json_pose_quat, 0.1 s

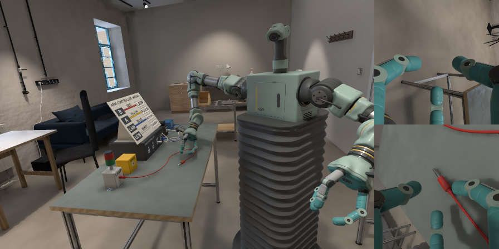R 353 -389 64, 69 39 -62, -53 -31 -79, 45, tips 0 -30 146, 26 15 147, -26 16 147. L 465 421 188, 78 -14 -62, 61 -11 79, 46, tips 0 31 147, 26 -15 146, -27 -15 146. Base. Camera 949 618 546, -51 -82 -27, -83 55 -9
{"right": {"position": [0.353, -0.389, 0.064], "rotation": [0.377, -0.778, 0.450, -0.223], "gripper": 0.045, "thumb": [0.000, -0.030, 0.146], "index": [0.026, 0.015, 0.147], "middle": [-0.026, 0.016, 0.147]}, "left": {"position": [0.465, 0.421, 0.188], "rotation": [0.336, 0.688, 0.578, 0.281], "gripper": 0.046, "thumb": [0.000, 0.031, 0.147], "index": [0.026, -0.015, 0.146], "middle": [-0.027, -0.015, 0.146]}, "base": [0.000, 0.000, 0.000]}

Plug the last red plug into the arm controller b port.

{"right": {"position": [0.351, -0.388, 0.048], "rotation": [0.376, -0.779, 0.453, -0.217], "thumb": [0.000, -0.031, 0.146], "index": [0.027, 0.015, 0.147], "middle": [-0.026, 0.015, 0.147]}}
